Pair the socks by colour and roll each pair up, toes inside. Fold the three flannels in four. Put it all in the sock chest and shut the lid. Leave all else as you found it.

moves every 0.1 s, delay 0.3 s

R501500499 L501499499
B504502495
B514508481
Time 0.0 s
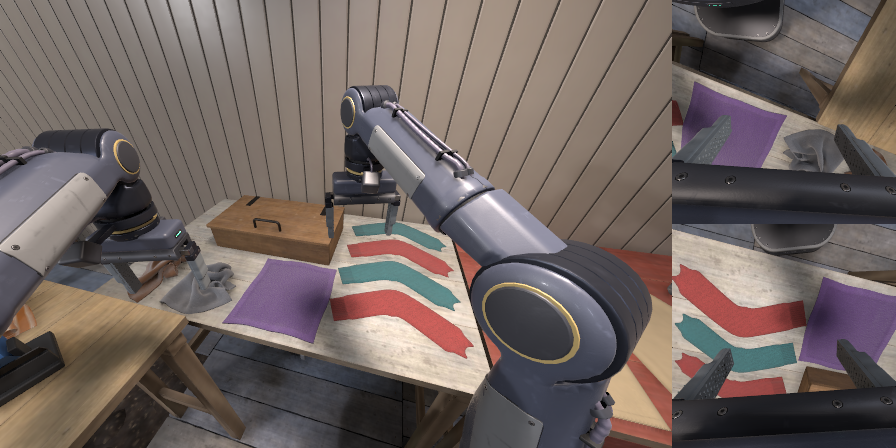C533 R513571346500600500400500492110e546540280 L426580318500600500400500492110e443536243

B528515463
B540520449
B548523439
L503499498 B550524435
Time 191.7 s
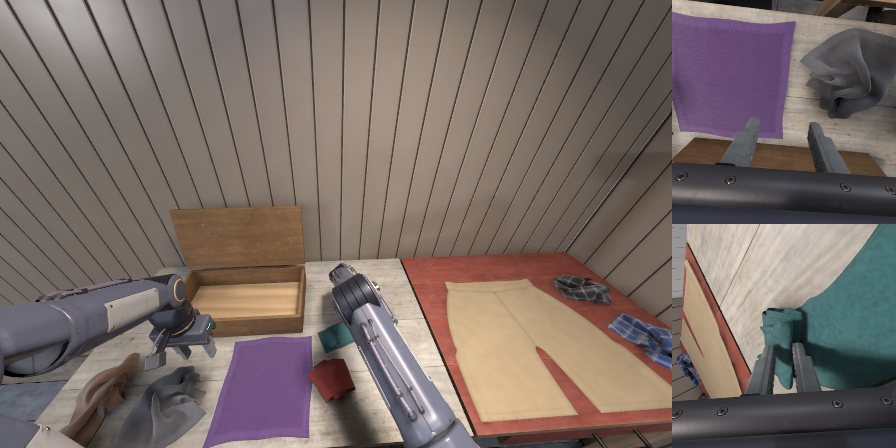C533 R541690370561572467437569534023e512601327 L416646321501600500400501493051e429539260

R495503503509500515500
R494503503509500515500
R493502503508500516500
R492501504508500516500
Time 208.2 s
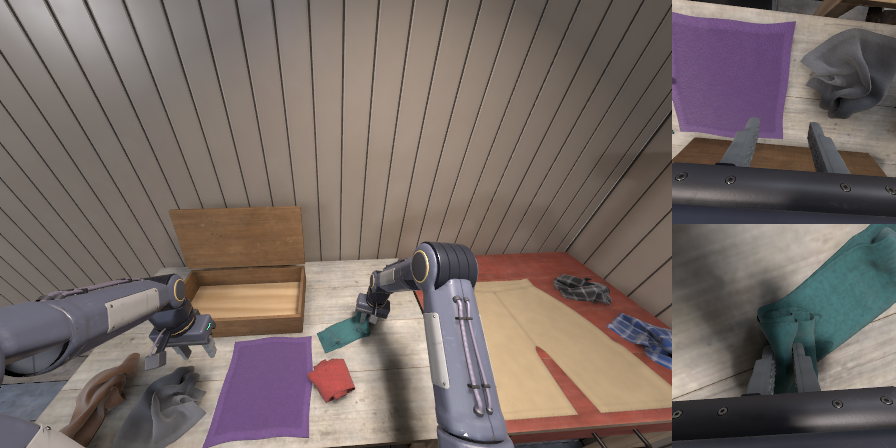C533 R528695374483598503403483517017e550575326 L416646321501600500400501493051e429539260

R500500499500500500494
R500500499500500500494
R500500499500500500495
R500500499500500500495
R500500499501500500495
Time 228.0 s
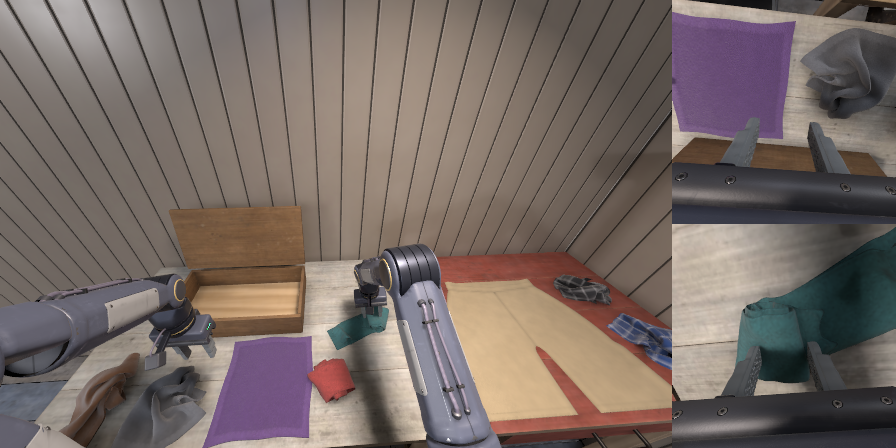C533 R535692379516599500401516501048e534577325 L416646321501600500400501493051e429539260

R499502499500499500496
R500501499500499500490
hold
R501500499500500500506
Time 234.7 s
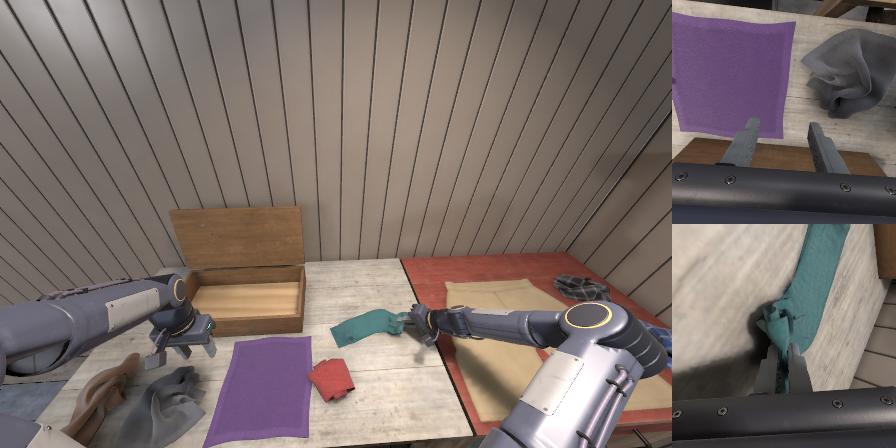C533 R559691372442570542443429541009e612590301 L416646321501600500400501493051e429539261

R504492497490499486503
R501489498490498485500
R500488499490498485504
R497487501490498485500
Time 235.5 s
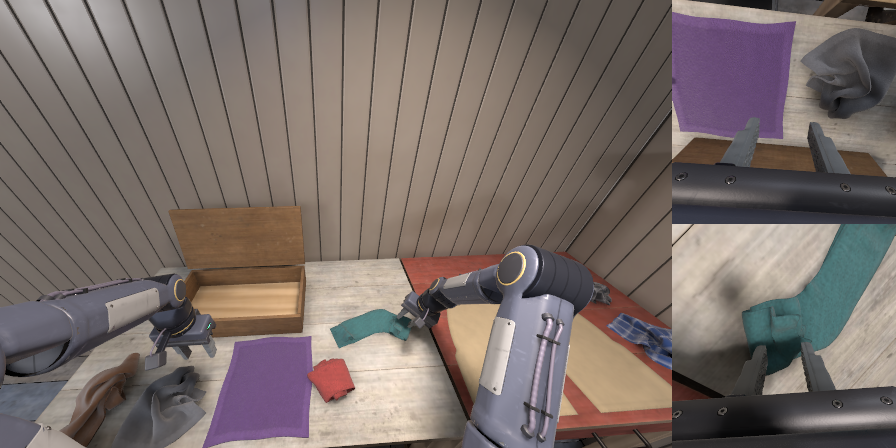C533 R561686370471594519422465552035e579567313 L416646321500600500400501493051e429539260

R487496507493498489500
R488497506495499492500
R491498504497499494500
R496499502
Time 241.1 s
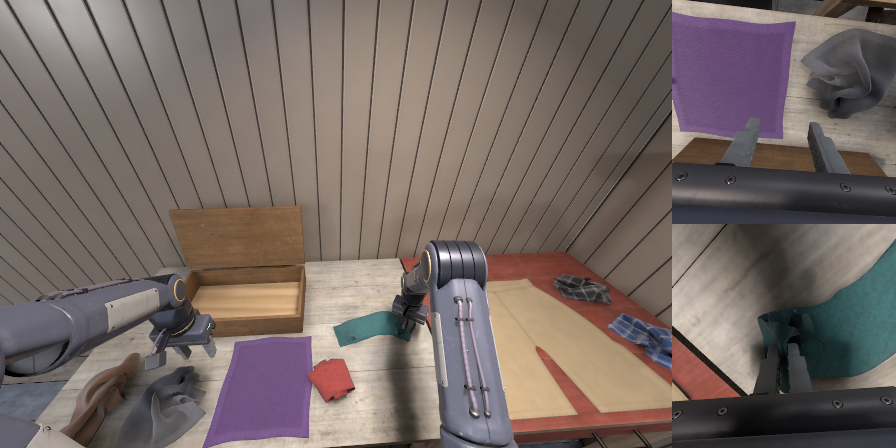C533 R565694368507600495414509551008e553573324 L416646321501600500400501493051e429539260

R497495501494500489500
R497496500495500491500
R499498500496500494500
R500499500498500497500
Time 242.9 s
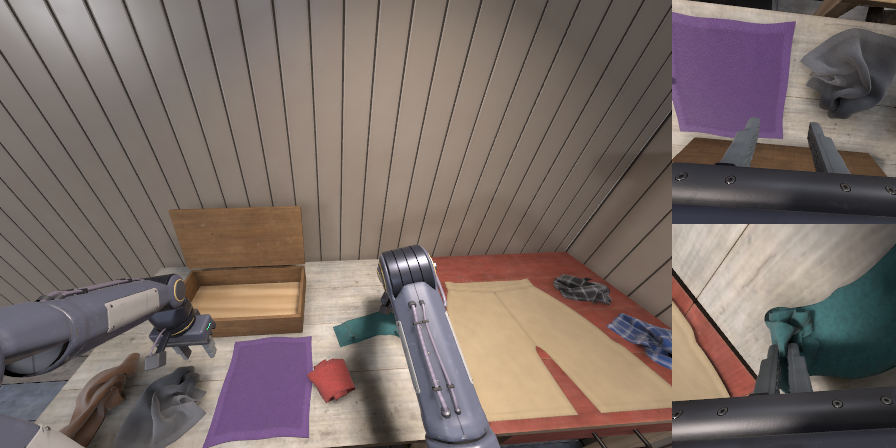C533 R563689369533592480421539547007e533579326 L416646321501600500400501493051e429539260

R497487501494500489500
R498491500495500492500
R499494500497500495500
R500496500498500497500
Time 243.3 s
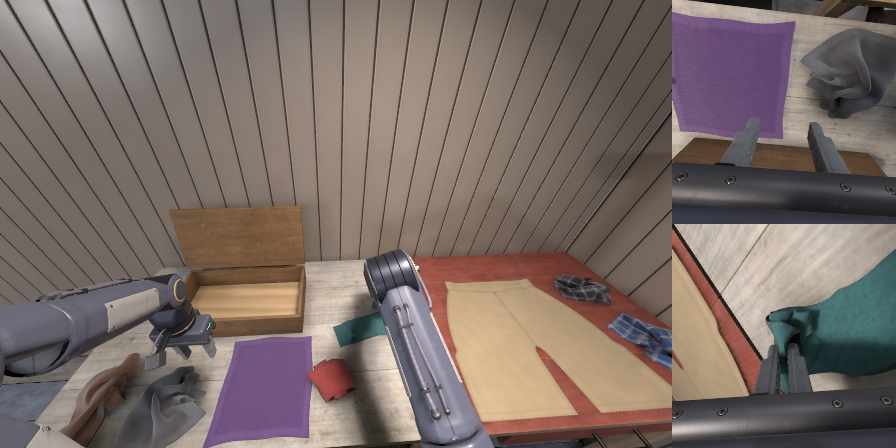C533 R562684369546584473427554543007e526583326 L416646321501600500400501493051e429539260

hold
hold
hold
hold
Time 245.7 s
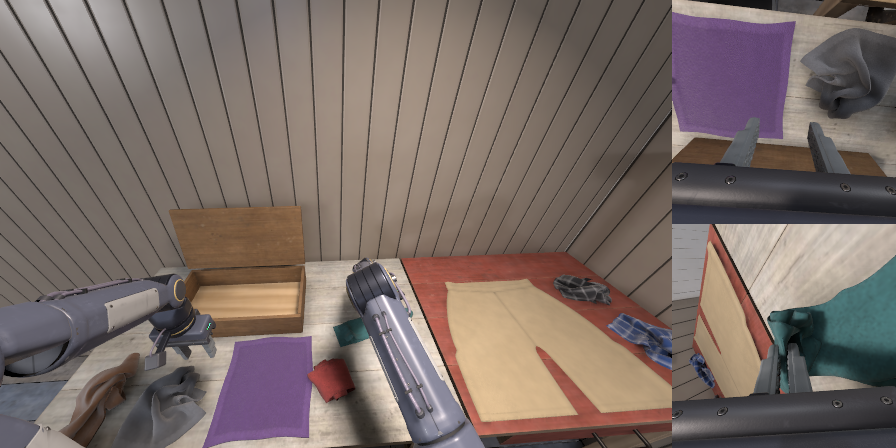C533 R563684369564566462443575534007e519595329 L416646321501600500400501493051e429539260

R494509503
R493510504500500498500
R493509504500500499500
R493509504
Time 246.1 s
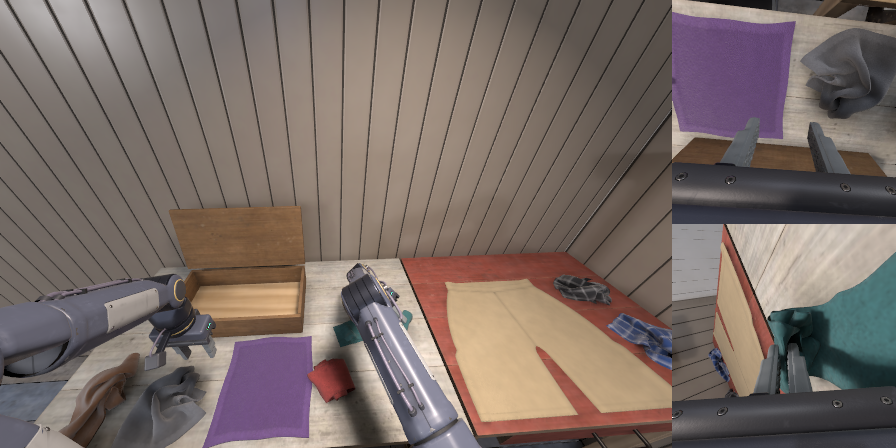C533 R562687369570557458451582529007e517606331 L416646321501600500400501493051e429539260

R494507503
R495507502
R496505502
R497503501
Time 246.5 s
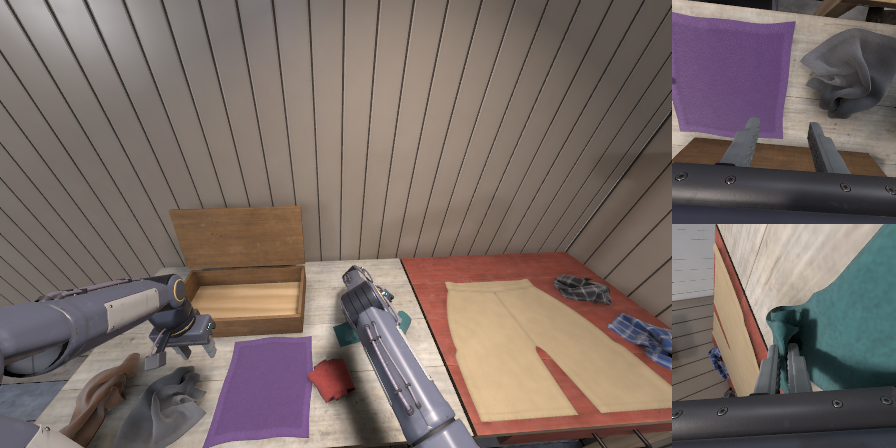C533 R558691371571556458452583529007e517612332 L416646321501600500400501493051e429539260

hold
R500500499
hold
hold
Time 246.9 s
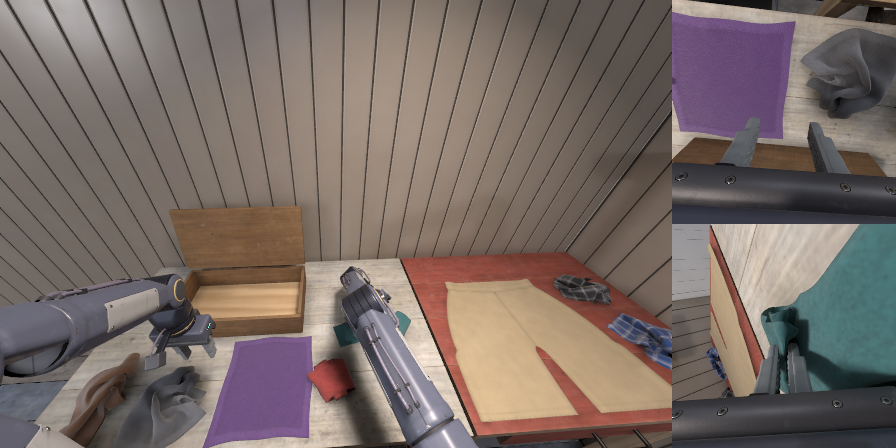C533 R557693372571556458452583529007e517616332 L416646321501600500400501493051e429539260

R497501501
R494501503
R496501502499500500500
R499500500
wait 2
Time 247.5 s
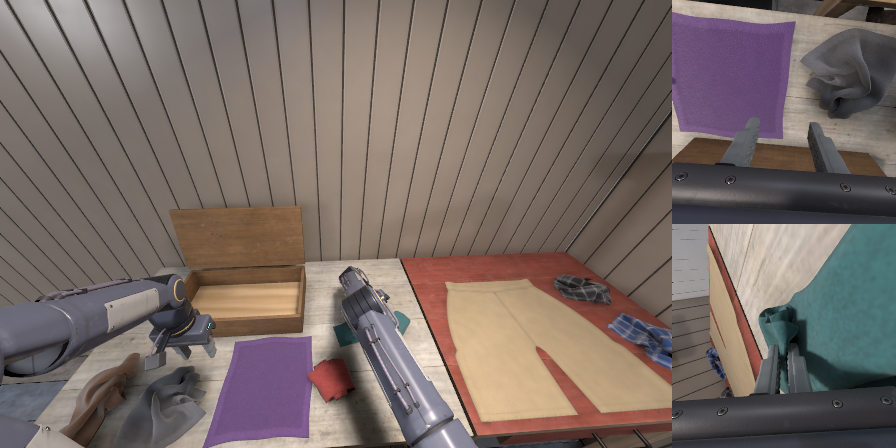C533 R555694373571556458452583529007e518618332 L416646321501600500400501493051e429539260

hold
R501497499500500500517
R501494500501500501500
R499495501502500502500
R496498502503500504500
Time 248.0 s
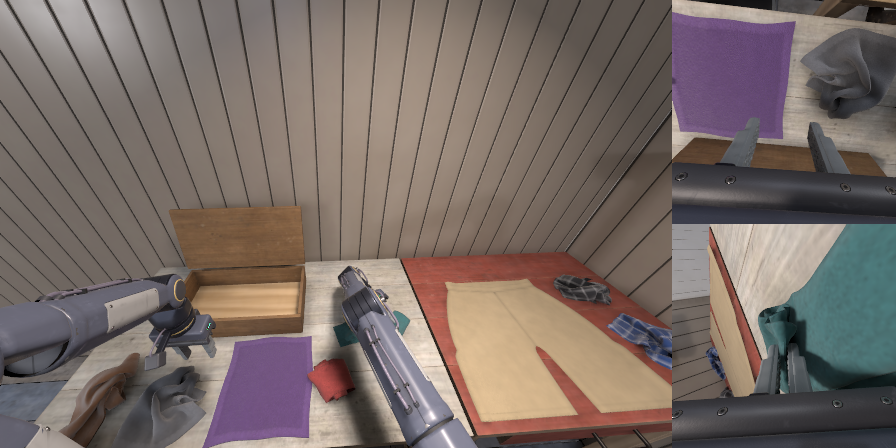C533 R555694373571556457452583528007e518619332 L416646321501600500400501493051e429539260

R493498504505500508500
R491496505508499513500
R492494504509499515500
R493492503509500515503
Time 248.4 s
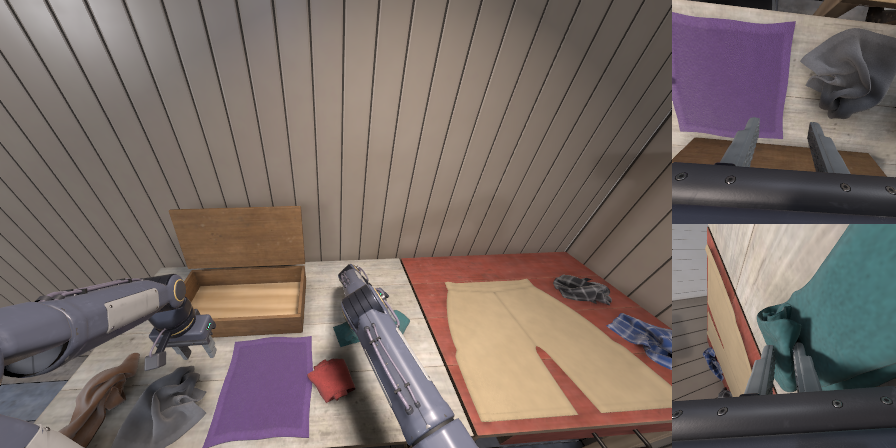C533 R554692374569559459449581530024e518616332 L416646321501600500400501493051e429539260

R496491502510500516500
R498490500510500516503
R500489499509500516500
R500490499509500516503
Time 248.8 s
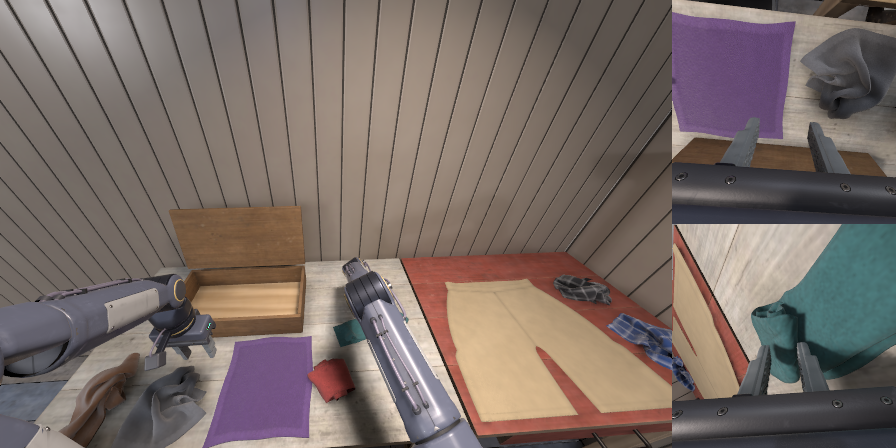C533 R551690376556576467435565539027e519601331 L416646321501600500400501493051e429539260

R502491499509500516500
R502493498509500515503
R505495497509500516500
R506496496509500516504
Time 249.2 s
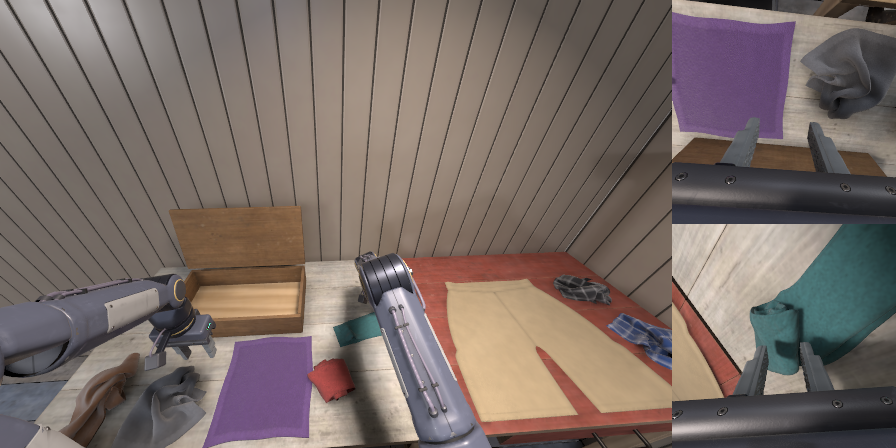C533 R550686377536591479422542546033e527584327 L416646321501600500400501493051e429539260

R510496494509500516500
R512496492509500515500
R513497491508501514500
R512498492507500512504
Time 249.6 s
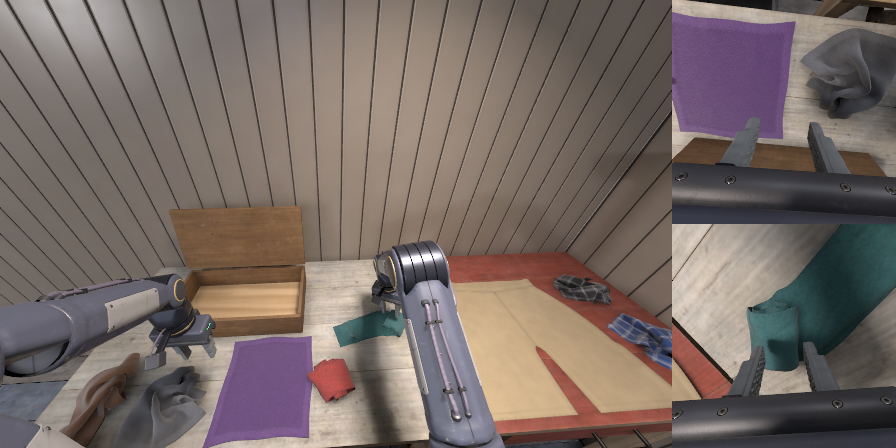C533 R551684376514599492415517550040e539573323 L416646321501600500400501493051e429539260

R510498494506500509500
R507499495504500507500
R504499497502500504500
hold
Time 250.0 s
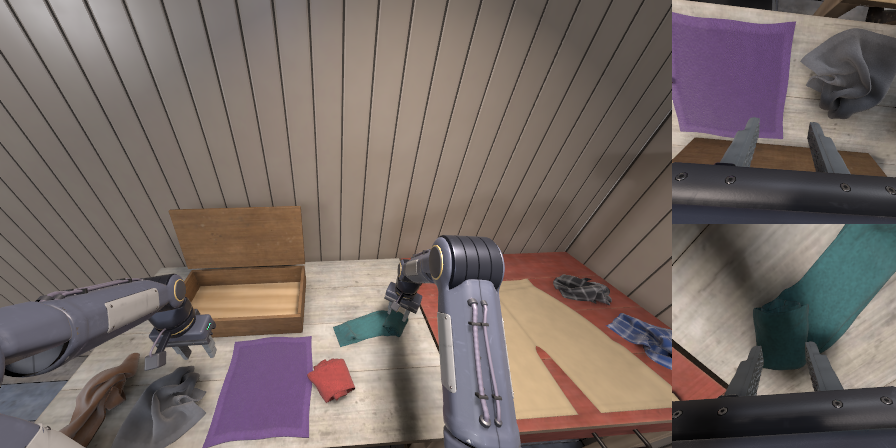C533 R556683373494600504414493551044e556566319 L416646321501600500400501493051e429539260

hold
R500499499
hold
R501502498
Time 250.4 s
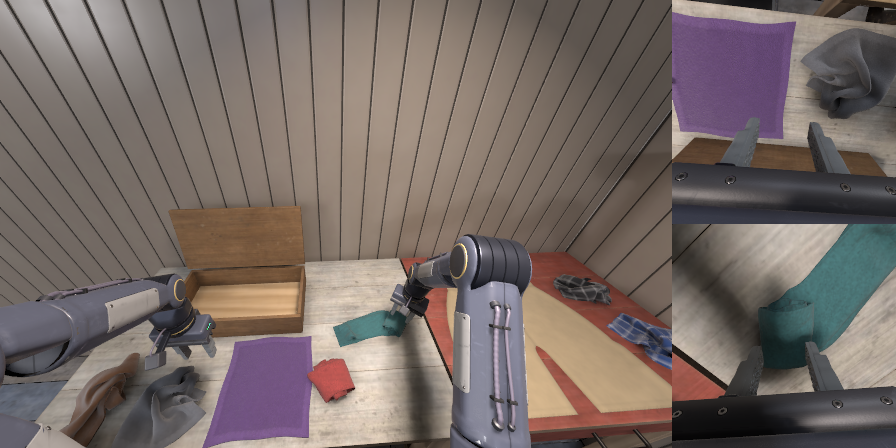C533 R558683372488599507415486550044e562565317 L416646321501600500400501493051e429539260

R503506498
R504512497501500501503
R504517496
R504519496501500502504
R502517498
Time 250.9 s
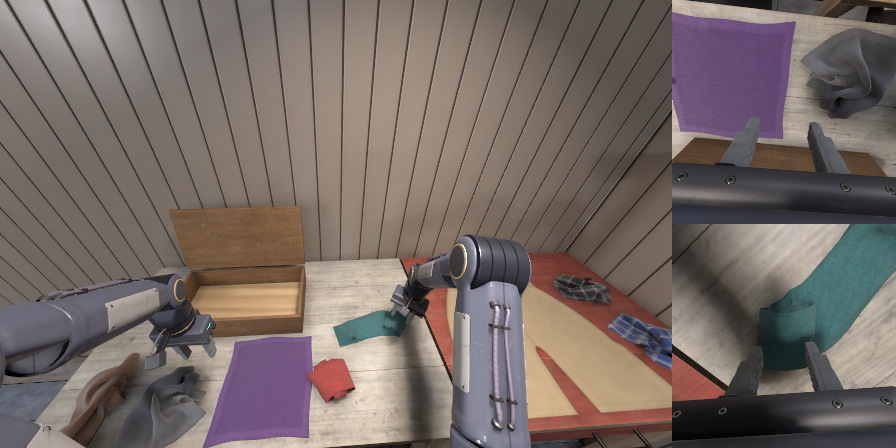C533 R558684371488599507415486550044e562566317 L416646321501600500400501493051e429539260

R501514499
R499512499
R499508500
R498505500
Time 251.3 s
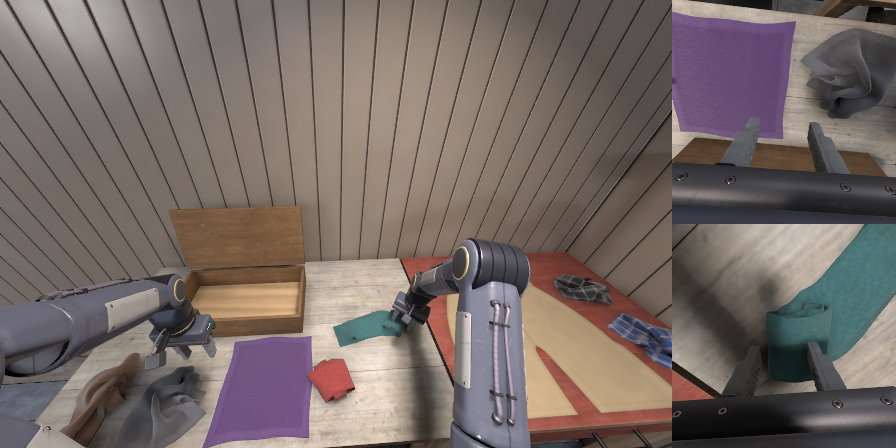C533 R560692371486599509415483550048e566570320 L416646321501600500400501493051e429539260

R499502500
R499501500
hold
hold
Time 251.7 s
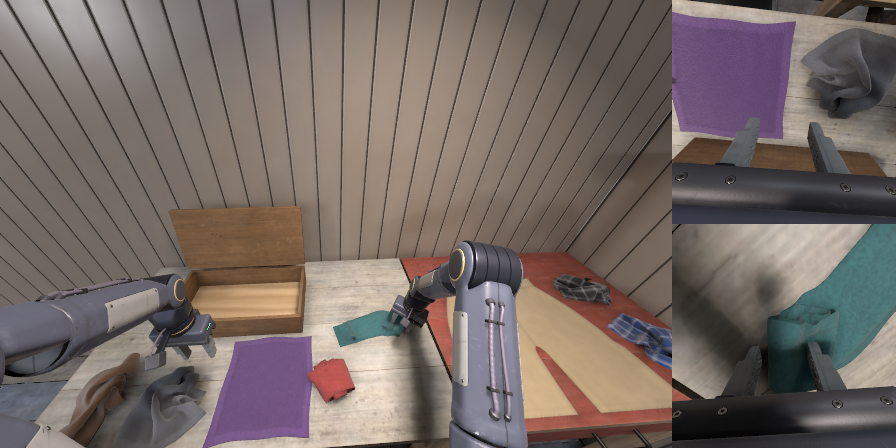C533 R559696371486599509415483550048e566573322 L416646321501600500400501493051e429539260

R500500499
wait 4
R500501499
hold
R500500499
hold
hold
R500500499500500500489
R498500500
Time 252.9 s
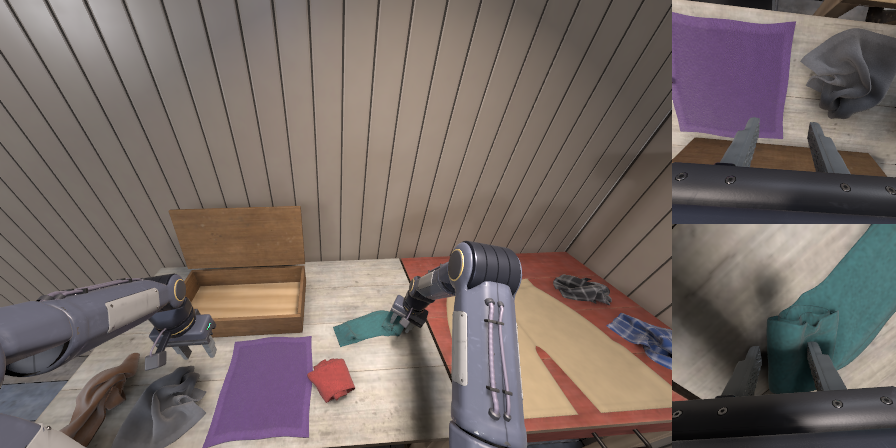C533 R559696371485599509415483550048e566573322 L416646321501600500400501493051e429539261

R496499501500500500477
R494499502
R495499502500500500490
R494499502500500500490
R494500502500500500491
R495500502500500500492
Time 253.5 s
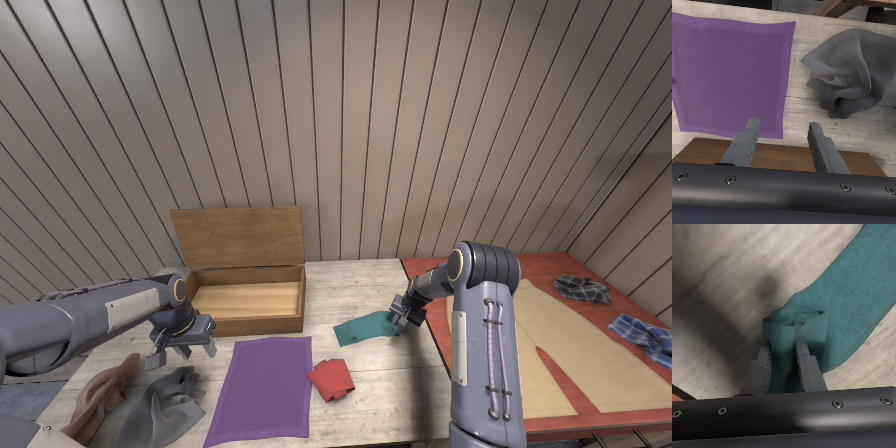C533 R558696372485598509415483550025e565573322 L416646321501600500400501493051e429539260

R497500501500500500494
R498500500500500500495
R499500499500500500495
R500500499500500500495
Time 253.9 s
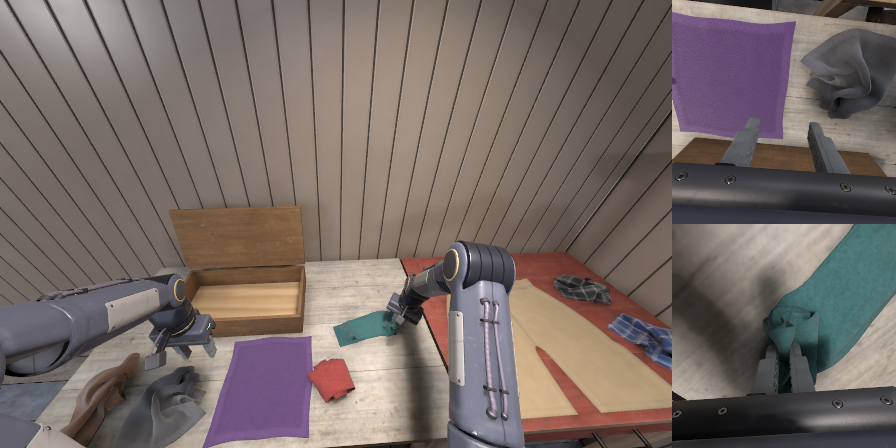C533 R556695373485598509415482550010e564573323 L416646321501600500400501493051e429539260

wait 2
R500500499500500499500
R499498500499499497500
R498496500497497494500
R497493500495495491500
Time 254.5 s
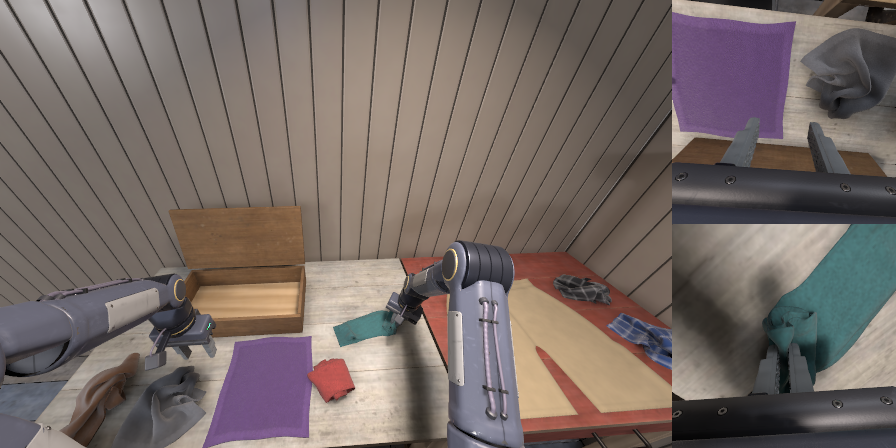C533 R555695373485598509415482550009e563573323 L416646321501600500400501493051e429539260

R496490500493493488500
R494489501493491486500
R492490501494490486500
R491490500495489486500
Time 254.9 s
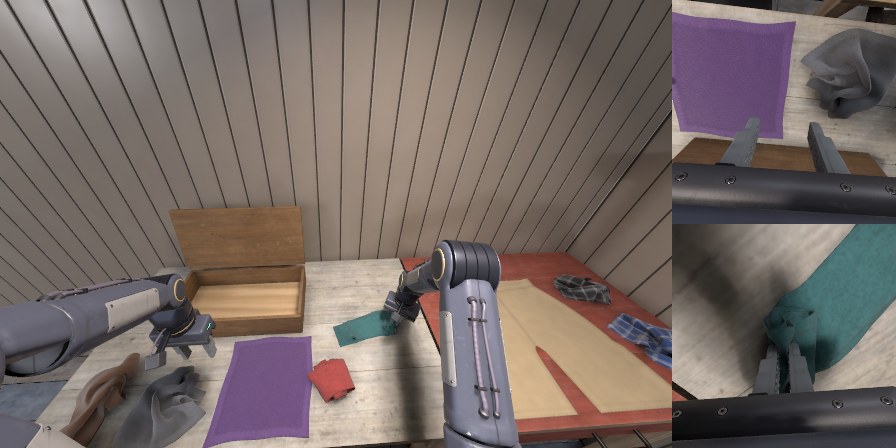C533 R554694373492600505412491547009e556573323 L416646321501600500400501493051e429539260

R490490501496488486500
R489491501497488487500
R489493500497488487500
R489495500497488487500
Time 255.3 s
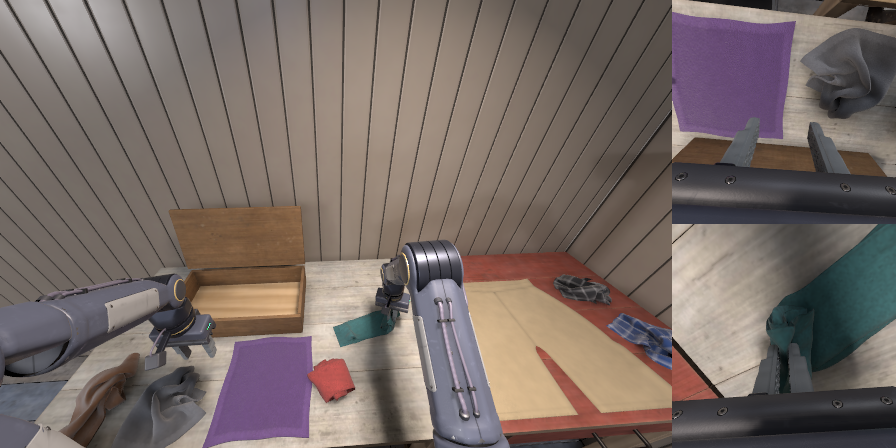C533 R551690374513599496407513534008e541573324 L416646321501600500400501493051e429539260

R489497500497488487500
R490498500499488487500
R490499500500488487500
R490500500500488487500
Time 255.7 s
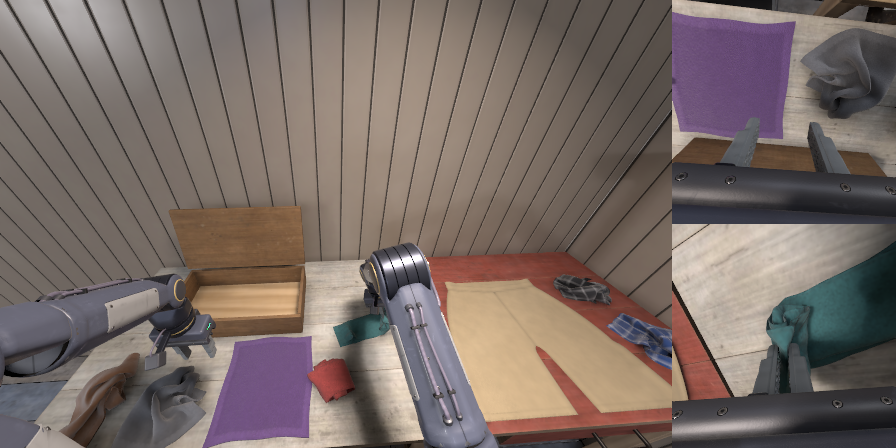C533 R547687375532595495407533516008e527575322 L416646321501600500400501493051e429539260

R490501500500488487500
R490502500500488486500
R490503500501488486500
R490504500502488487500
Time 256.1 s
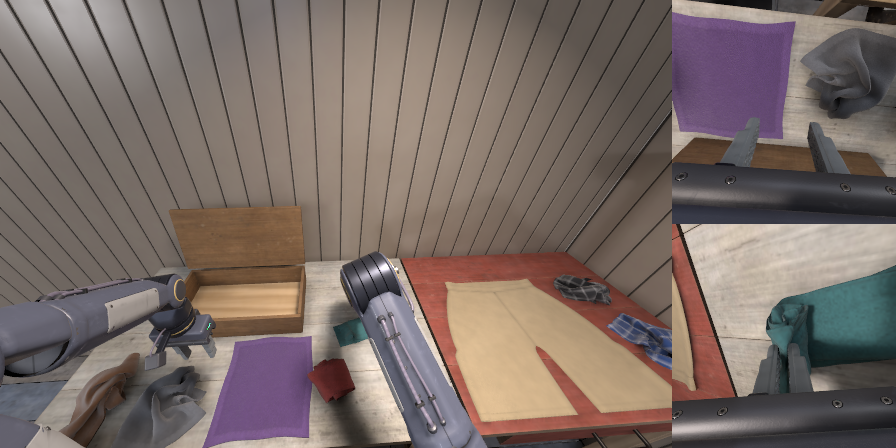C533 R542686375550587501413550500008e514579319 L416646321501600500400501493051e429539260

R489506499502489487500
R490508500503490488500
R492508500503491490500
R494507499502493492500
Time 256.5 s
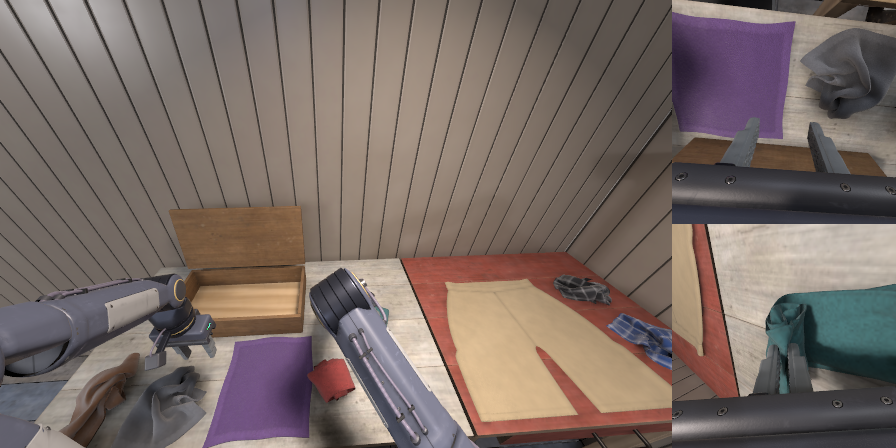C533 R538688375565575513426566486008e501586315 L416646321501600500400501493051e429539260

R496505499501495494500
R498502499
hold
hold
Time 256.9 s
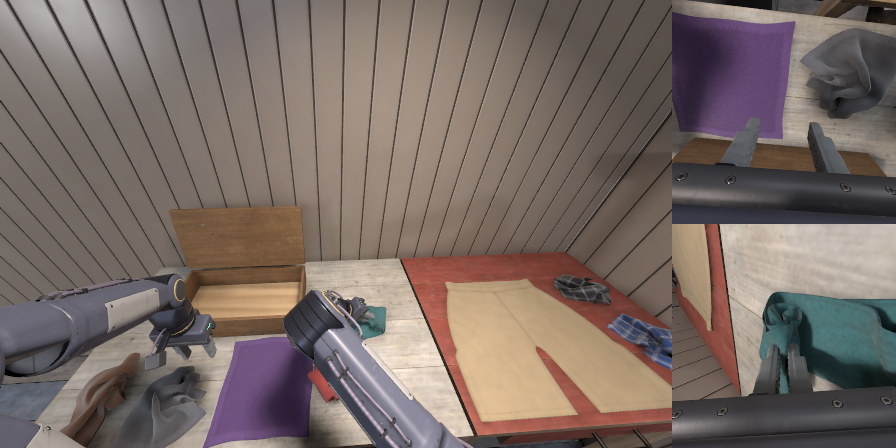C533 R534691375573563524440577480008e491595309 L416646321501600500400501493051e429539260

hold
hold
hold
hold
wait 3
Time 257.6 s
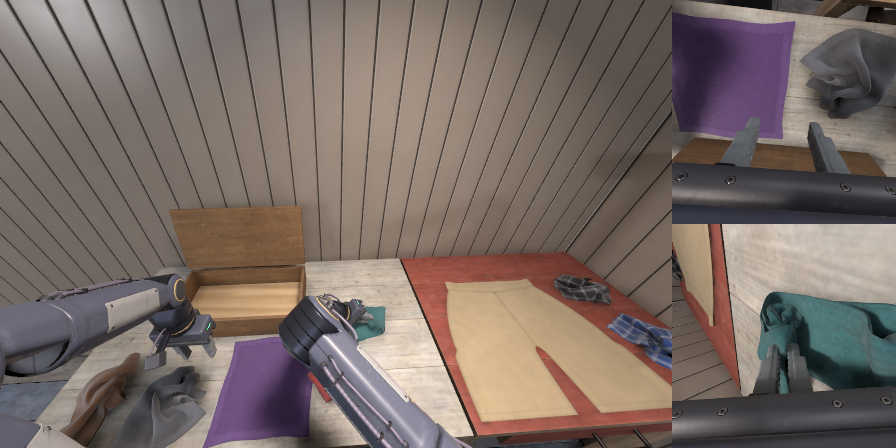C533 R533692375574562526442579479008e489597309 L416646321501600500400501493051e429539260

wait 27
R499502499502500497500
R497503498503500495500
R498502499502500496500
hold
hold
R501500499
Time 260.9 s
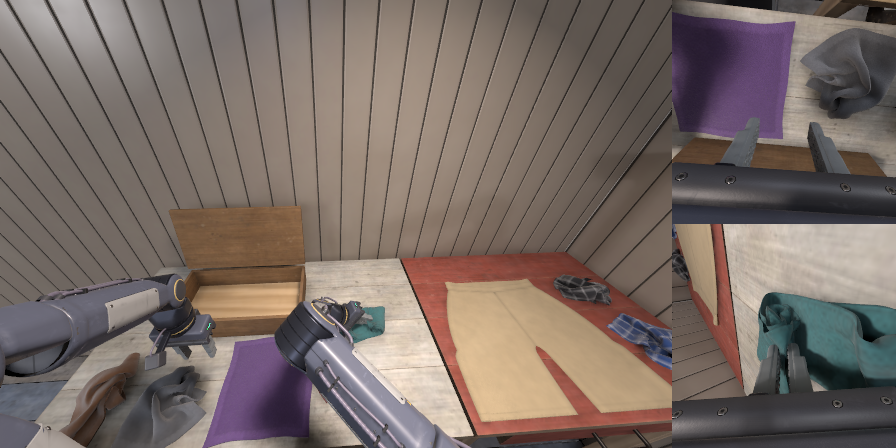C533 R532693375577558527446582481008e487600308 L416646321501600500400501493051e429539260

R501499499500500500518
R501497499
R500494499
R498495498499500503500
R496498497498500506500
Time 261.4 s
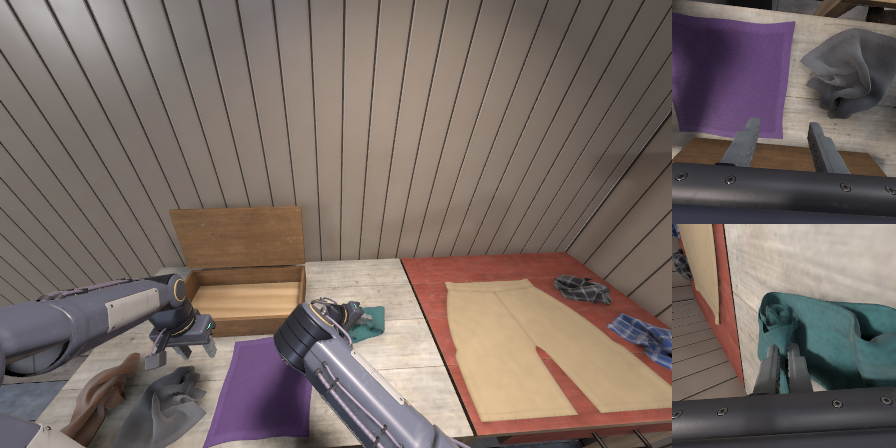C533 R532693375578557527446582482009e487601307 L416646321501600500400501493051e429539260

R493499496496500510500
R491499495495500514500
R491497496494500516500
R492495496494500517503
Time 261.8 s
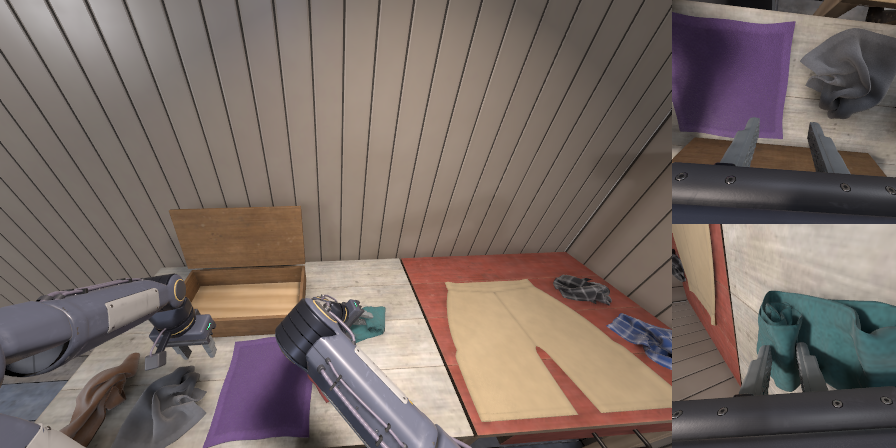C533 R531692375574562526441578480026e488597307 L416646321501600500400501493051e429539260

R494493497494500517500
R497491498494500517505
R499490499494500517500
R500489499494500517505
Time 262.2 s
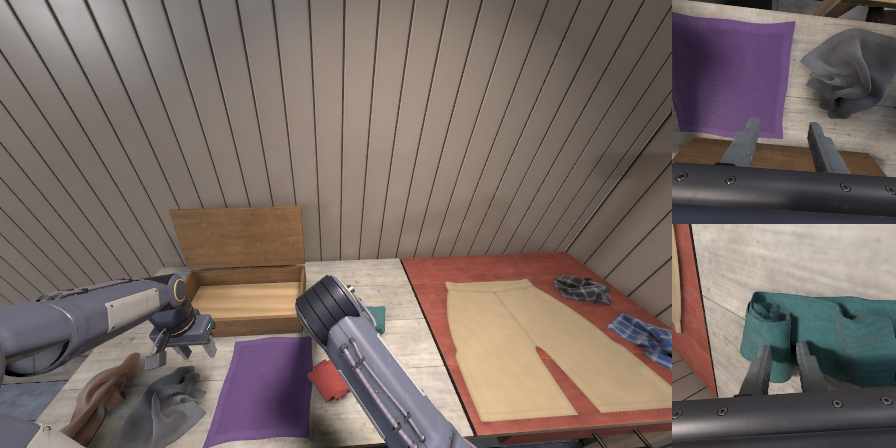C533 R527690373558579520425561474026e497585311 L416646321501600500400501493051e429539260

R500490498494500517500
R501491499494500517507
R504493500494500517500
R507495501494500517506
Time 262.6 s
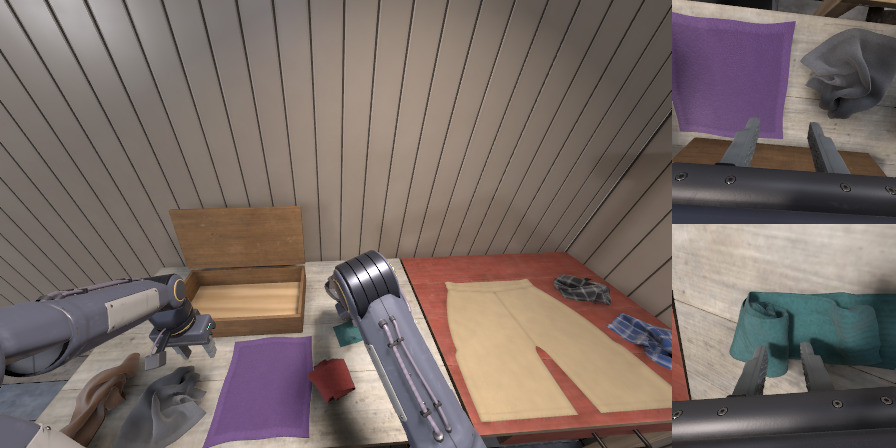C533 R526686373536592512413538469034e513574315 L416646321501600500400501493051e429539260

R513495503494500517500
R516496505495500516505
R518496506495501515500
R517497505495501513500
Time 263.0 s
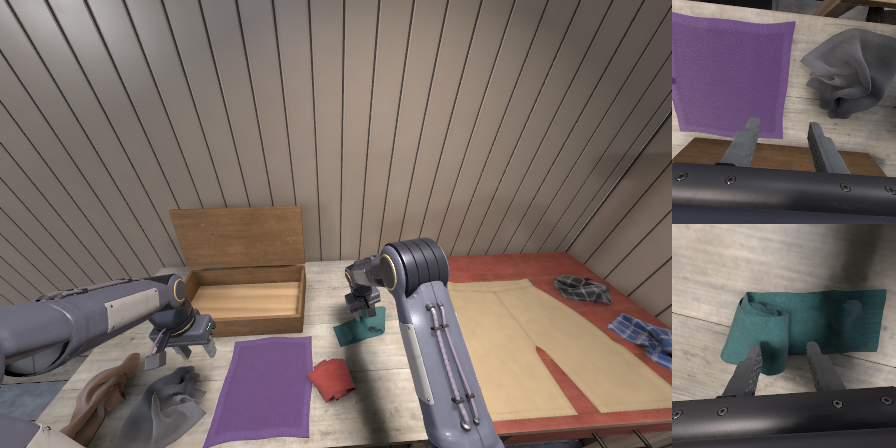C533 R527684373512599504407513467047e533568319 L416646321501600500400501493051e429539260

R515498504497500511500
R511498503498500508500
hold
hold
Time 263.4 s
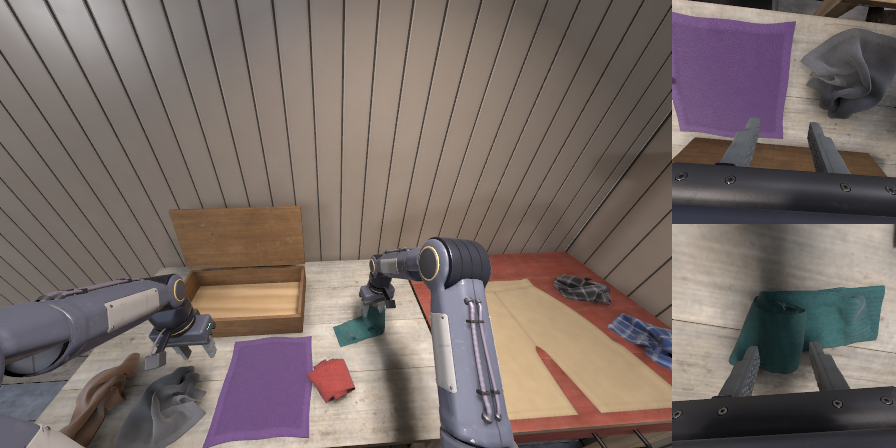C533 R534682376492600496406491467052e552570322 L416646321501600500400501493051e429539260

hold
hold
R503501499500503500505
R506503500500507501511
